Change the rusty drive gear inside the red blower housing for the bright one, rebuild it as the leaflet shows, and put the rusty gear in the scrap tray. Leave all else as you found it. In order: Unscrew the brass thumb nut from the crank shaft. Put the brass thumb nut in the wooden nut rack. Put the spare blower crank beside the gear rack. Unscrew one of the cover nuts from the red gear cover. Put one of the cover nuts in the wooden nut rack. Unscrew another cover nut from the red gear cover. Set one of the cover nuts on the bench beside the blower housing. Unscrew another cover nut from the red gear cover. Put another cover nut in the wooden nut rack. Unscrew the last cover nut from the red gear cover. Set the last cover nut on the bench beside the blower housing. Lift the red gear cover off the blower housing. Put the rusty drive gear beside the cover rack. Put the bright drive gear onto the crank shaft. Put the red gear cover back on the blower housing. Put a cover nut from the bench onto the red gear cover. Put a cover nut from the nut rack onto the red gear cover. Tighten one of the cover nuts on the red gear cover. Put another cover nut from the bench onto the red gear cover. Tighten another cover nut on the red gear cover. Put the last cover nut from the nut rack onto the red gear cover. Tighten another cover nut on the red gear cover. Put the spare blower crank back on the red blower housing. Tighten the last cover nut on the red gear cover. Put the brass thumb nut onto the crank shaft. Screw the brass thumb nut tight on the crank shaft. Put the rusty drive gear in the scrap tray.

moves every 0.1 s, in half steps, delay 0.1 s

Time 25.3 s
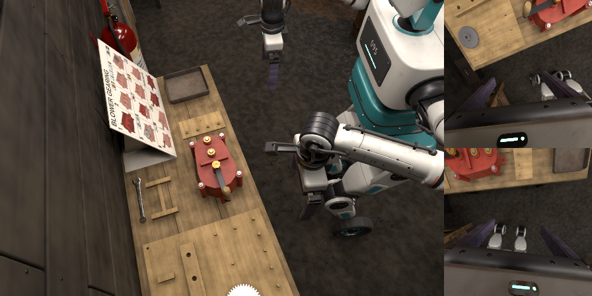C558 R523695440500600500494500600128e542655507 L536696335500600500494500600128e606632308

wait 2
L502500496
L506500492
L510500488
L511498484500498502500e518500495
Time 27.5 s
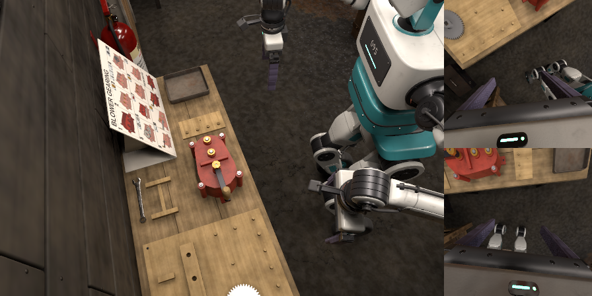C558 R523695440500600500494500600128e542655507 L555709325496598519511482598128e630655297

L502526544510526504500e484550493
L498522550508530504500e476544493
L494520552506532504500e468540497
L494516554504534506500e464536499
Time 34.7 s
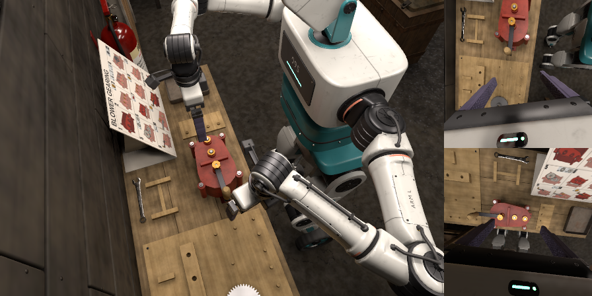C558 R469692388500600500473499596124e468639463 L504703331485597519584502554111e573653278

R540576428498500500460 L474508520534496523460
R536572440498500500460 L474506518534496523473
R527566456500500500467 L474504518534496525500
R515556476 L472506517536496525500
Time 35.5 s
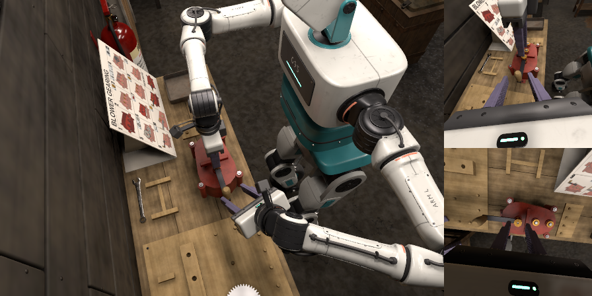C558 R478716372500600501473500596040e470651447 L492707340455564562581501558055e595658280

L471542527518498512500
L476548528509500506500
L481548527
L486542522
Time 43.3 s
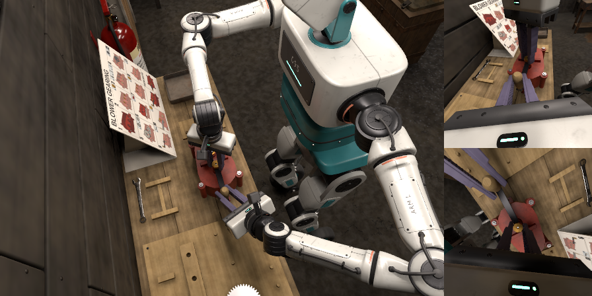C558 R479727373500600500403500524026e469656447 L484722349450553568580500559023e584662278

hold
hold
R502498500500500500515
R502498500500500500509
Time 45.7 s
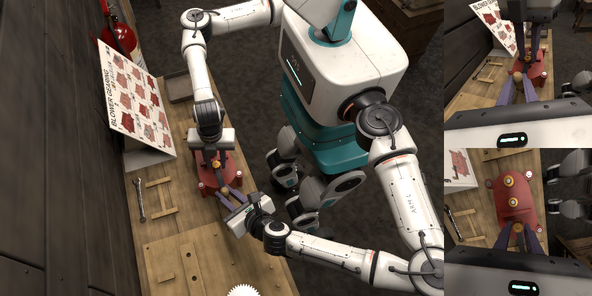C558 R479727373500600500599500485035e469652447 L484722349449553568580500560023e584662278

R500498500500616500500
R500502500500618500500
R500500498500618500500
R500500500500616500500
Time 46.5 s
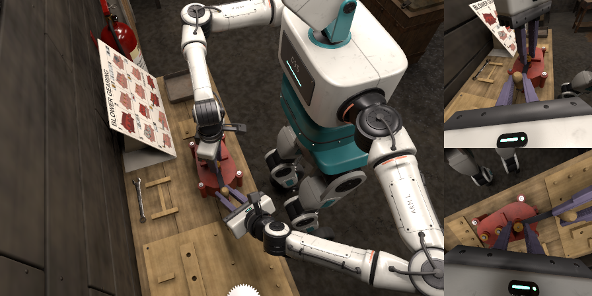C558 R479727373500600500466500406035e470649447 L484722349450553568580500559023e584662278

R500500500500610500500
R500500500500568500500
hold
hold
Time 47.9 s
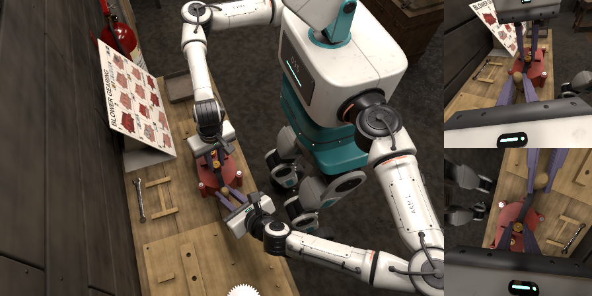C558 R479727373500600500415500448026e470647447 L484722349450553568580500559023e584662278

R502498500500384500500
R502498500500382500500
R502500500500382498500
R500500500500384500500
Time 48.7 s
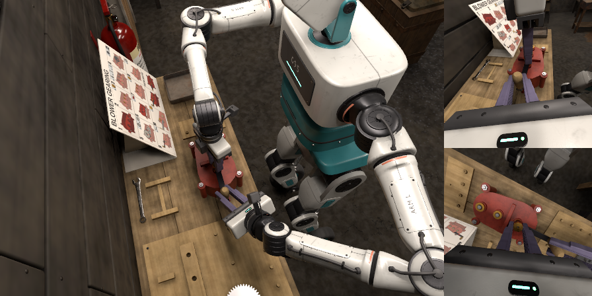C558 R479727373500600500565500424026e469651447 L484722349450553568581500559023e584662278

R500500500500382500500
R500498500500384500500
R500498500500384500500
R500498500500382500500
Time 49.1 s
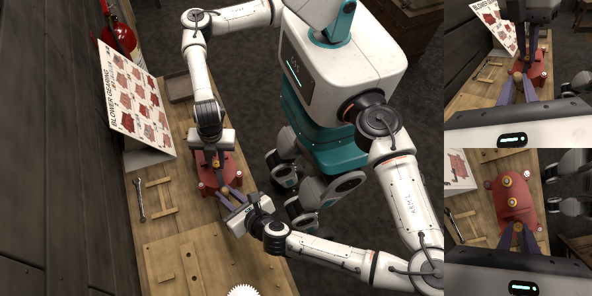C558 R479727373500600500600500503026e469653447 L484722349450553568581500559023e584662278

R500500500500382500500
R500500500500382500500
R500498500500384500500
R500498500498384500500
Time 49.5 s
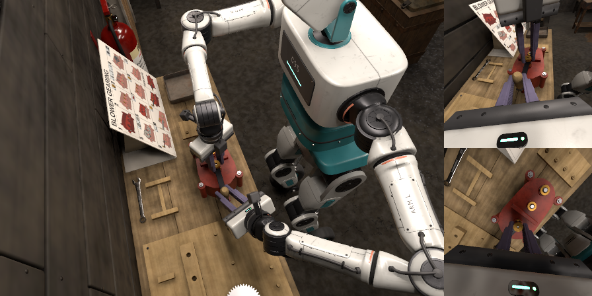C558 R479727373500600500561500579026e469654447 L484722349450553568580500559023e584662278

R500498500498382498500
R500498500500382500500
R500498500500382500500
R500498500500382500500
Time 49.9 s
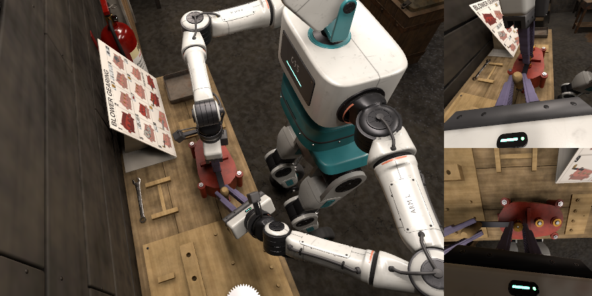C558 R479726373500600500477500597026e469655447 L483722349450553568580500559023e584662278

R500500500500384500500
R500500500500384500500
R500498500500382500500
R502498500500408500500
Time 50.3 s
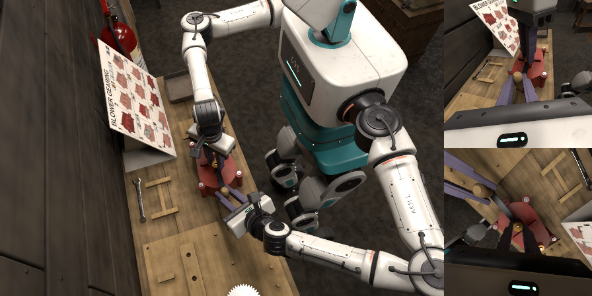C558 R479727373500600500410500544026e469656447 L484722349449553568580500560023e584662278

R502498500500456500500
hold
hold
hold
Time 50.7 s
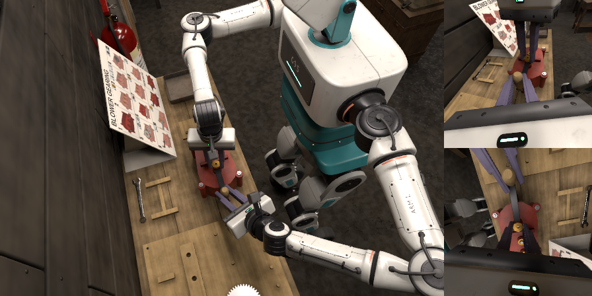C558 R479726373500600500400500503026e469656447 L484722349450553568580500559023e584662278

hold
R500498500498500500514
R500498500498500500510
hold
hold
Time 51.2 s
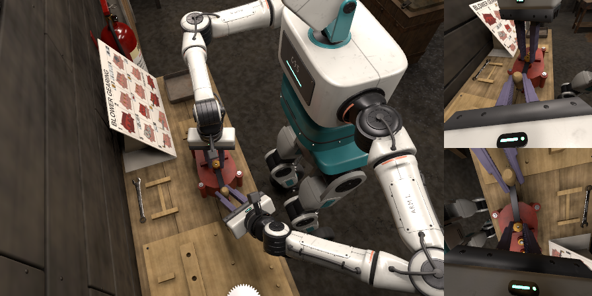C558 R479726373500600500400500503036e469656448 L484722349450553568580500559023e584662278

R500500500
hold
R500502500500526500500
R500502500500574498500
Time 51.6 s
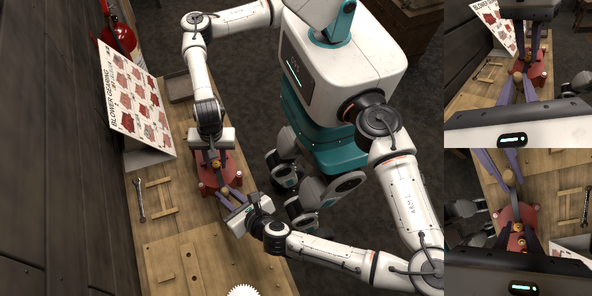C558 R479726373500600499400500506036e469656448 L484722349450553568580500559023e584662278

R500500500500606498500
R500500500500616500500
R500500500502616500500
R500500500500616500500e500492498
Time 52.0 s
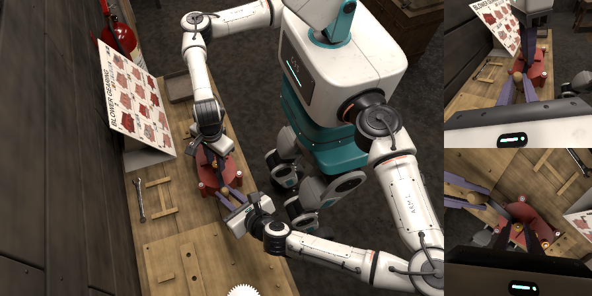C558 R479726373500600500433500574036e469656448 L484722349450553568580500559023e584662278

R500500500500616500500
R500500500500616500500
R502500500500618500500
R500498500500618500500
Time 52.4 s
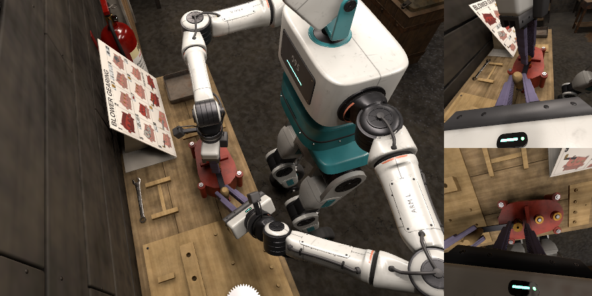C558 R479726373500600500515500599036e469655447 L484722349450553568580500559023e584661278

R500500500500616500500
R500500500500616500500e502488502
R500500500498616500500 Le502506500
R502498500500616500500e500494502
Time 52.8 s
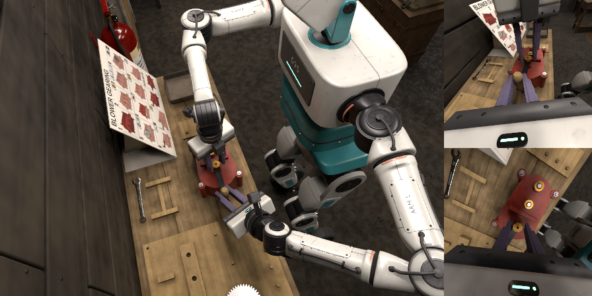C558 R479727373500600500586500551036e469653447 L484722349450553568580500559023e584662278

R500498500500618500500
R500502500500618500500
R498500500500616500500
R500500500500616500500
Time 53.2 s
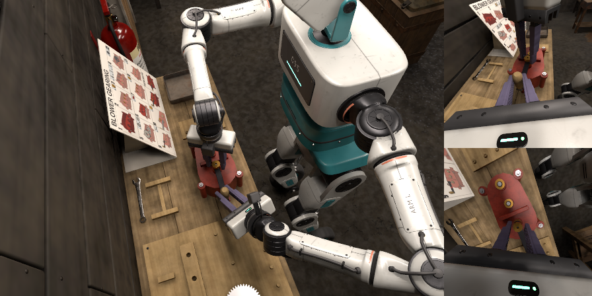C558 R479726373500600500594500465036e469652447 L484722349450553568580500559023e584662278

R500500500500616500500
R500500500500616500500
R500500500500618500500
R500500500500618500500
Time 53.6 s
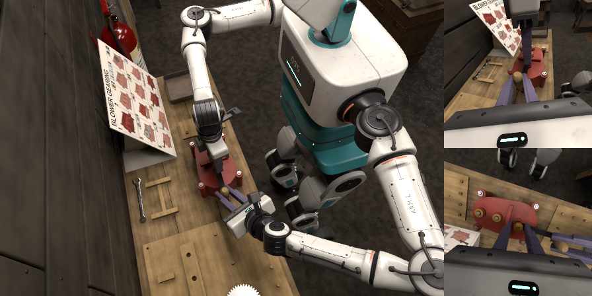C558 R479726373500600500533500405036e469651447 L484722349450553568580500559023e584662278

R500500500500616500500
R500500500502616500500
R502500500502616500500
R502500500500618500500
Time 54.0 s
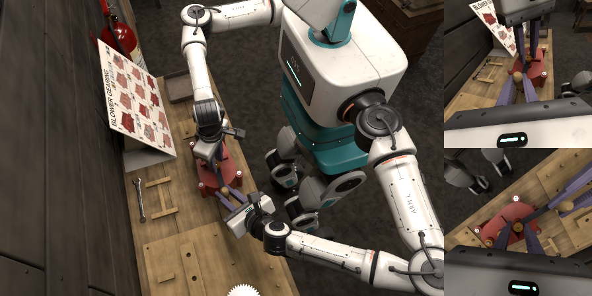C558 R479726373500600500447500415036e470650447 L484722349450553568580500559023e584662278

R500500500500590500500
R498500500500544500500
R500500500
hold
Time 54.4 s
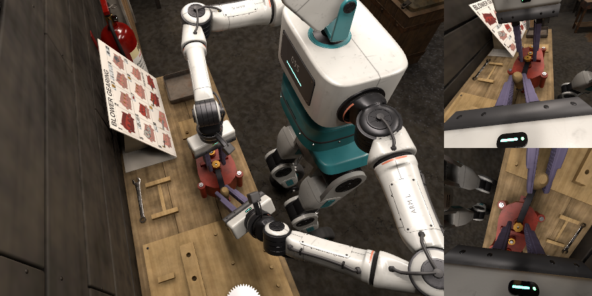C558 R479726373500600500412500453036e470648447 L484722349450553568580500559023e584662278

hold
R500500500500498500465
hold
R500500500500500500500
hold
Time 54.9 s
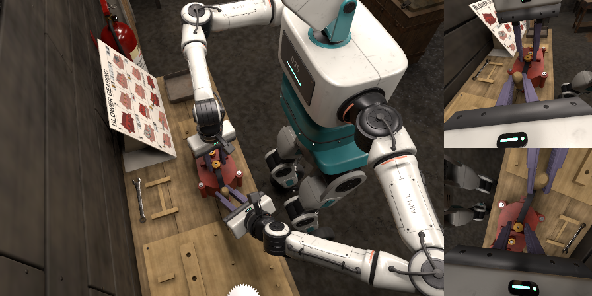C558 R479726373500600500412500453036e470648447 L484722349450553568580500559023e584662278

hold
hold
R500500500500474500500
R500500500500426500500
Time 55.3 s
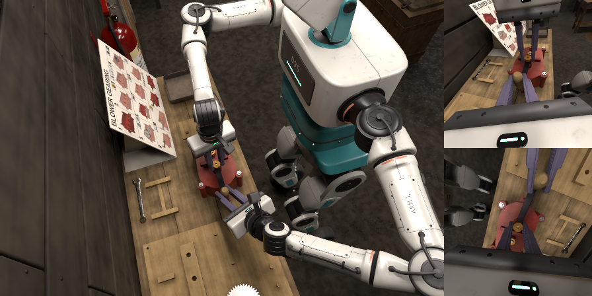C558 R479726373500600500413500451026e470648447 L484722349450553568580500559023e584662278

R500500500500394500500
R500500500500386500500
R500500500500384500500
R500500500500382500500
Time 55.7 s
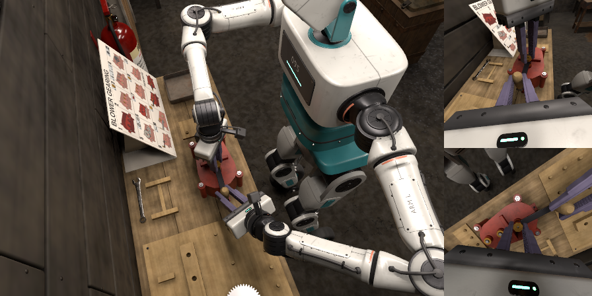C558 R479726373500600500472500404026e470650447 L484722349450553568580500559023e584662278

R500500500498382500500
R500500500498382500500
R500500500500384500500
R500500500500384500500
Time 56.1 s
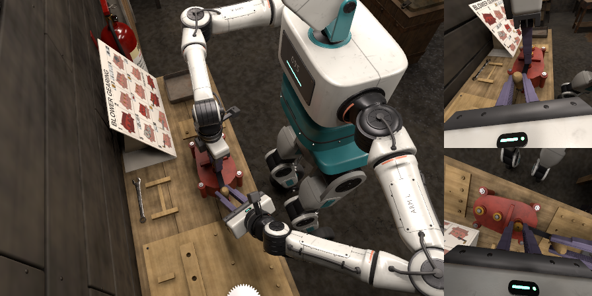C558 R479726373500600500558500418026e469652447 L484722349450553568580500559023e584662278

R500500500500382500500
R500500500498382500500
R500500500498384500500
R500500500500384500500
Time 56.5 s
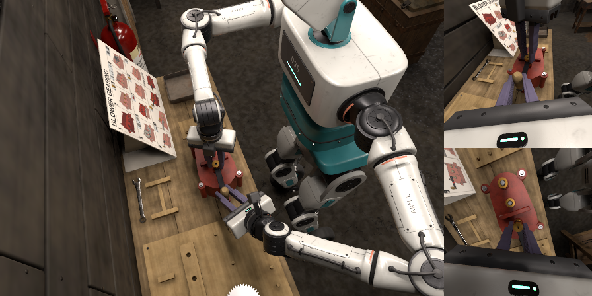C558 R479726373500600500600500493026e469653447 L484722349450553568580500559023e584662278

R502500500500382500500
R500500500500382498500
R500498500500384498500
R500498500500384500500
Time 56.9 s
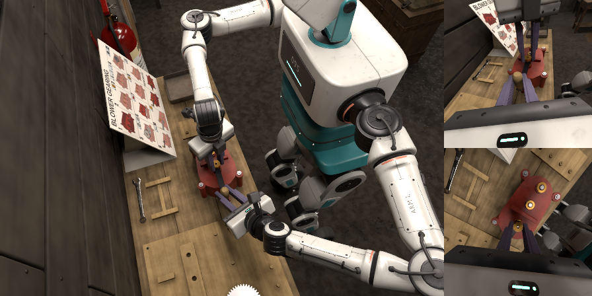C558 R479726373500600500569500573026e469654447 L484722349449553568580500560023e584662278

R500498500500382500500
R500500500500382500500
R500500500500384500500
R500498500500384500500
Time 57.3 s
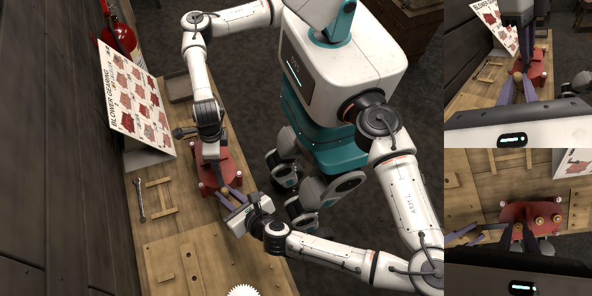C558 R479726373500600500487500599026e469655447 L484722349449553568580500560023e584662278

R500498500500382500500
R500498500500382500500
R502500500500382500500
R502500500500384500500
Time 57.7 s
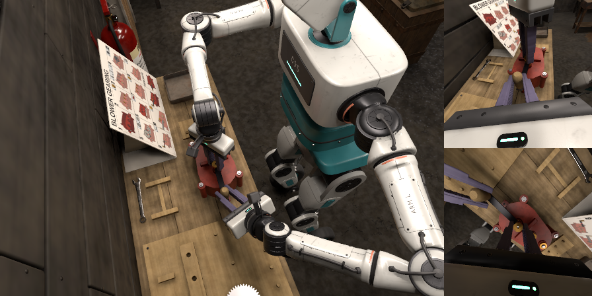C558 R479726373500600500415500552026e469656447 L484722349449553568580500560023e584662278

R500498500500410500500
R500498500500456500500
hold
hold
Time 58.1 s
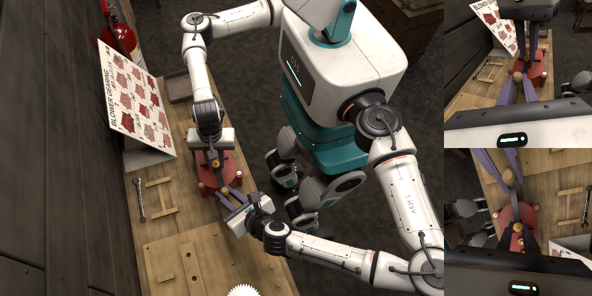C558 R479726373500600500400500503026e469656447 L484722349450553568580500560023e584662278

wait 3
R502498500
hold
hold
R502498500498500500515
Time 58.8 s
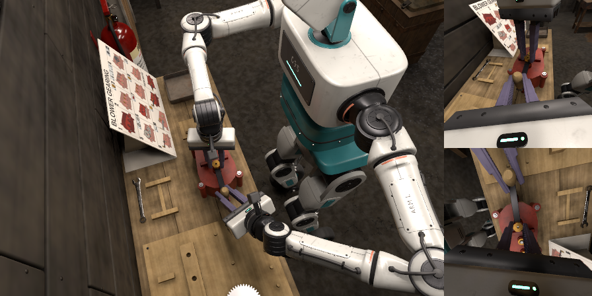C558 R479726373500600500400500503026e469656447 L484722349450553568580500559023e584662278

R502498500498500500509
hold
hold
R500500502500508500500
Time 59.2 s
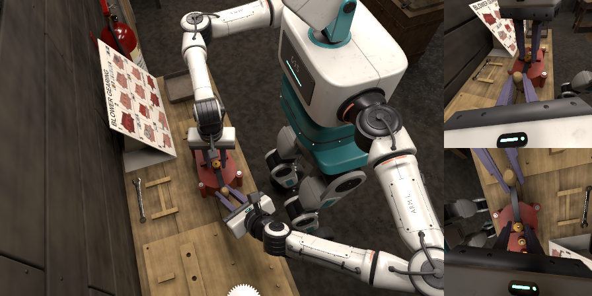C558 R479726373500600500400500503035e469656448 L484722349450553568580500559023e584662278

R498500502500548500500
R498500500500592500500
R500500500500612498500e501492496
R500500500500616498500
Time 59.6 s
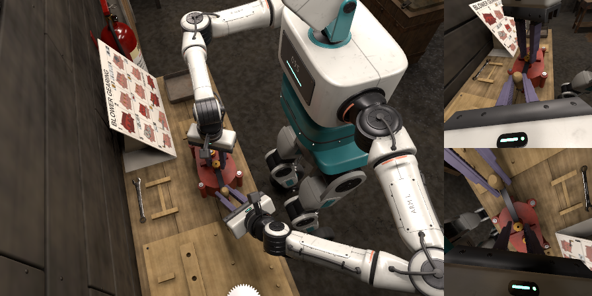C558 R479726373500600500407500538035e469656448 L484722349450553568580500559023e584662278

R500500500500618500500
R502502500500618500500
R500500500500616500500
R500500500500616500500
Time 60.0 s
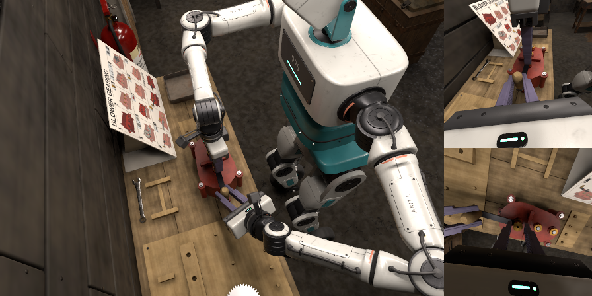C558 R479726373500600500471500596035e469654448 L484722349450553568580500559023e584661278

R500500500500618500500
R500500500500618500500
R500500500500616500500e502488500
R500500500500616500500 Le504504499
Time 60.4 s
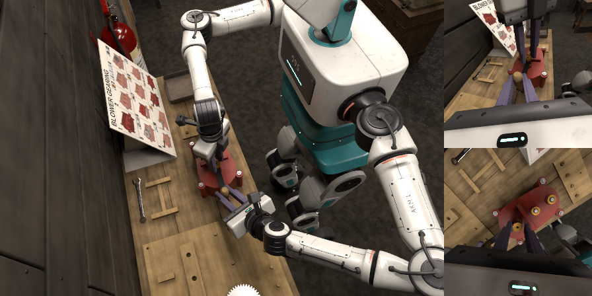C558 R479726373500600500556500583035e469654447 L484722349450553568580500559023e584661278

R500498500500616500500
R500498498498616500500
R502502500498616500500
R500500500500618500500
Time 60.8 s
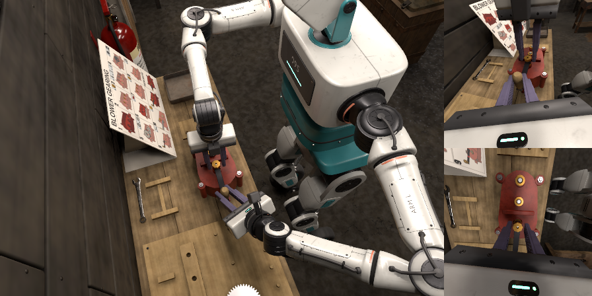C558 R479726373500600500600500510035e469651447 L484722349450553568580500559023e584662278

R500500500500618500500
R500500500500616500500
R500500500500616500500
R500500500500618500500
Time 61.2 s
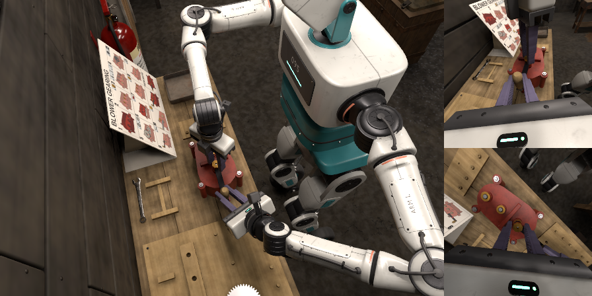C558 R479726373500600500570500429035e469650447 L484722349450553568580500559023e584662278

R500500500500618500500
R500498500500616500500
R500498500500616500500
R500500500500616500500
